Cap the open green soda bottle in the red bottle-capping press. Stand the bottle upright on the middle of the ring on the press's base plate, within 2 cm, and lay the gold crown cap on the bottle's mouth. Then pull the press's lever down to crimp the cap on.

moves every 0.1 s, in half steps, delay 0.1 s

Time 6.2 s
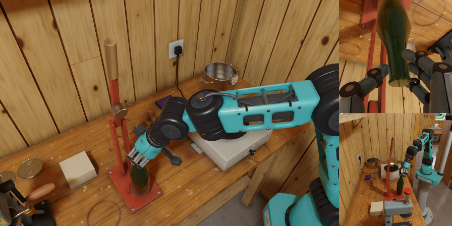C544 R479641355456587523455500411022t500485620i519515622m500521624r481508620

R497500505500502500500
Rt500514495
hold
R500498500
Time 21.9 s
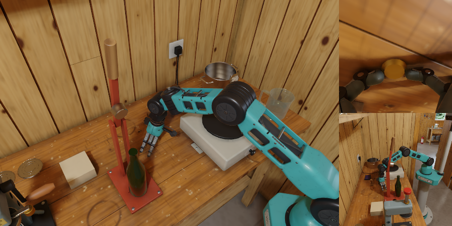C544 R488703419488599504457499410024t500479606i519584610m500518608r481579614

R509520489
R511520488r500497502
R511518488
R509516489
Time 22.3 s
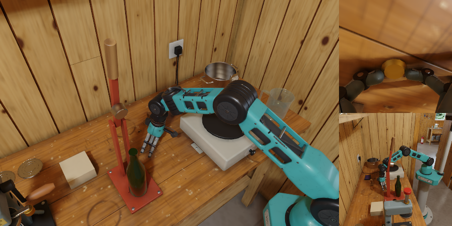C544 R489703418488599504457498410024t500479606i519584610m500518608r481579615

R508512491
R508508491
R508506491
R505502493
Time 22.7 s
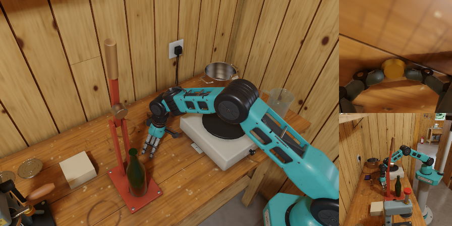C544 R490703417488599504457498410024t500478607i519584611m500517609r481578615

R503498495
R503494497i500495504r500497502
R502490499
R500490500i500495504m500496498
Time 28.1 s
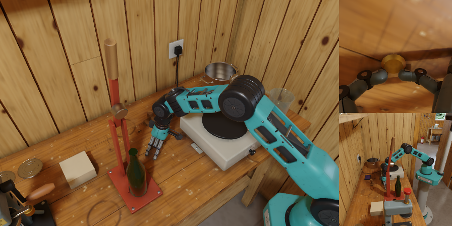C544 R493701413489599505457499410010t500484607i519576616m500509607r481575617

hold
R500502500m500499500r500504497
R500508500t500496500m500506501r500506496
R500510500t500492501i500508493m500513502r500511491
Rt500490501i500507494m500515502r500510492
Rt500490502i500507494r500507494
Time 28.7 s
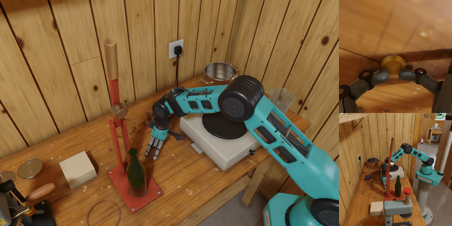C544 R493702413489599504457499410014t500484607i519578615m500512608r481578615

Rt500490502i500506495r500506495
Rt500491503i500506495m500503500r500503497
Rt500497501r500503497
Rt500501500i500505495
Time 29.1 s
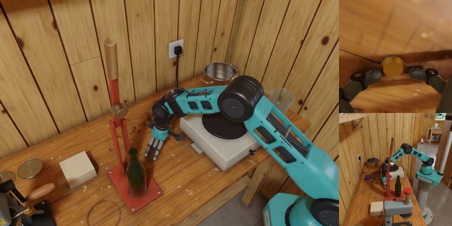C544 R493703413489599505457499410035t500473608i519584611m500523609r481585610

Ri500502498
hold
Ri500502498
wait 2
R501502502t500503500i500501499m500497500
R503506503t500505500m500495500
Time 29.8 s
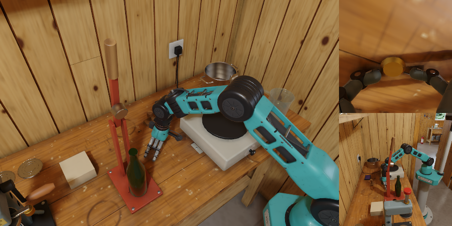C544 R493703413489599505457500410033t500475608i519585610m500523609r481586608

Rm500495500
Rm500495500
Rm500495500
Rt500502500m500495500
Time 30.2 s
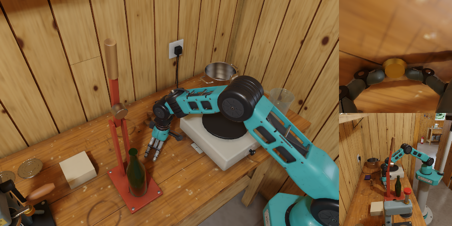C544 R493703414489599505457499410024t500479608i519585610m500518610r481586608

R500508500t500499500m500498499
R500512500t500501498i500499501m500495497r500497503
R500518500i500497502r500495504
R500520500t500501500i500496504r500495504
R503518497i500494505r500495504
R506518495t500501501i500495504r500495504
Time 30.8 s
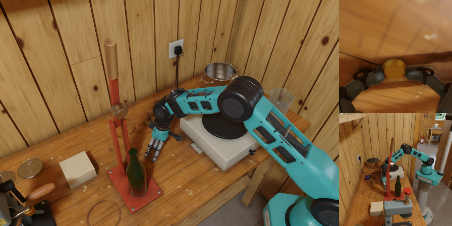C544 R493704414488599504457499410024t500479606i519586609m500518608r481582612

R506518492
R509518489i500495504r500495504
R511518488
R511518488
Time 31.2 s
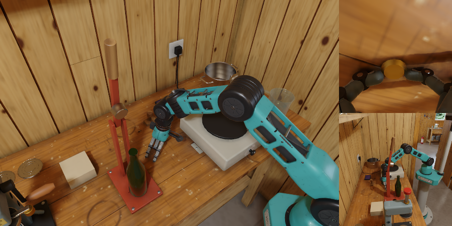C544 R494704413488599504457499410024t500478606i519585609m500517608r481580614

R509514489i500495504r500498501
R509510489
R508508491
R508504494i500495504m500496499r500496503
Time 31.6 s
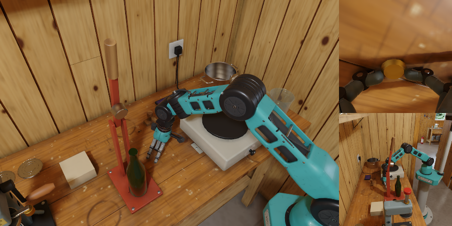C544 R495703411488599504457498410024t500478606i519584610m500517608r481579614

R506500495i500495504r500494504
R505498496t500503500i500495504m500496499
R502492499i500495504m500496499r500497502
R500490500t500504499i500495504m500496499r500497502
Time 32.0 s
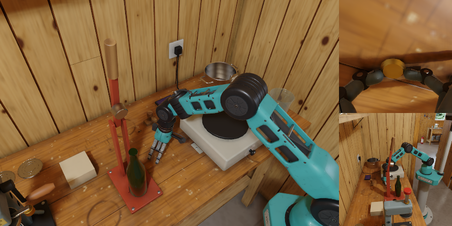C544 R496703410489599504457499410023t500478607i519582612m500516609r481576616

R500492500i500495504r500497502
Ri500495503m500495498r500498501
R500498500
hold
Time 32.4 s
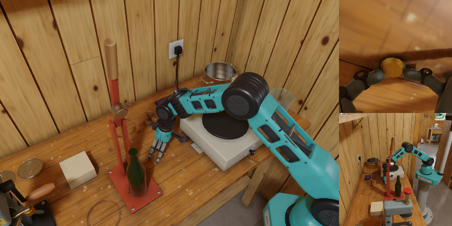C544 R496701410489599505457499410023t500479607i519577616m500516609r481573618

Ri500497502m500495498
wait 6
R500484500
R500466500
R499454498503498500500
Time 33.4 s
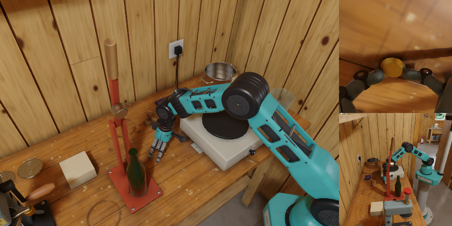C544 R496699410489599505457499410023t500479608i519574618m500516609r481573618

R500448494503496500500
R503432479504492499500
R507420465505490496500
R509418448506488495500
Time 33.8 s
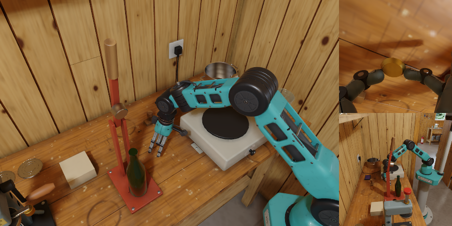C544 R497686407489599507461502408023t500479608i519573618m500516609r481573618

R511422441505488496500
R510426434505490496500
R509428433505490496500
R506428430505490496500
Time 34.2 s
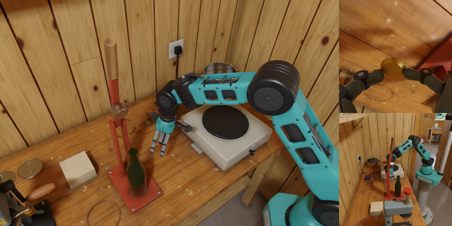C544 R499670395491599510468506405023t500479608i519573618m500516609r481573618

R503430429503490497500
R498432426504490499500
R492434428504492499500
R481434427504492502500
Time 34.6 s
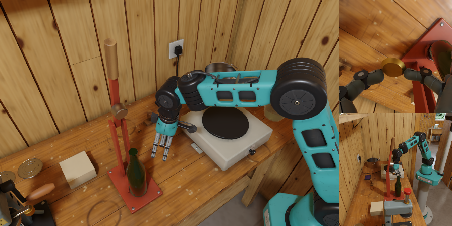C544 R499655379491599512475510404023t500479608i519573618m500516609r481573618

R468438431504494502500
R448444439503496503500
R433452449502500506500
R424464460501502507500
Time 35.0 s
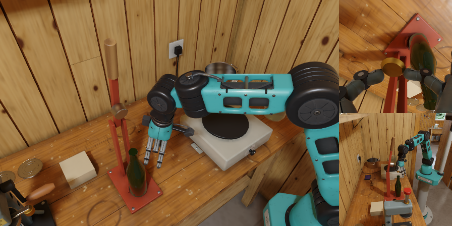C544 R493644367489598514478512403023t500479608i519573618m500516609r481573618

R422476466501502507500m500496499
R434488477500502506500
R453494485500500506500
R476498494
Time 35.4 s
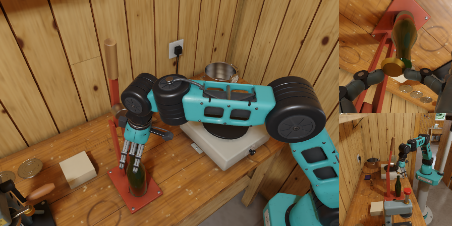C544 R476638359484598514476510403022t500479607i519573618m500516609r481573618

hold
hold
hold
R499508498
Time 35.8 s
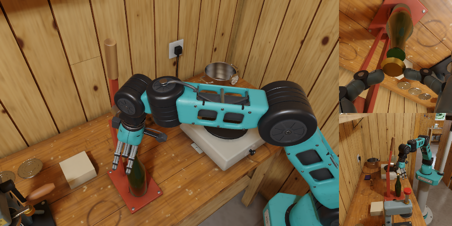C544 R474638359483598514477510403022t500479607i519573618m500516609r481573618

R499514498
R499516498t500504498m500495498
R500514500
R500514500
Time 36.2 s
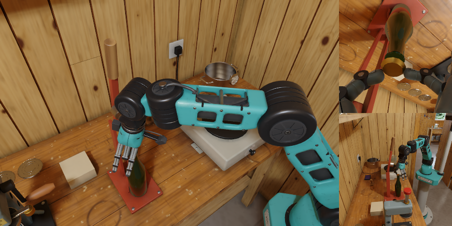C544 R474640358483597514477510403022t500479607i519573618m500516610r481573618

R502512499
hold
hold
Rt500503500m500494498
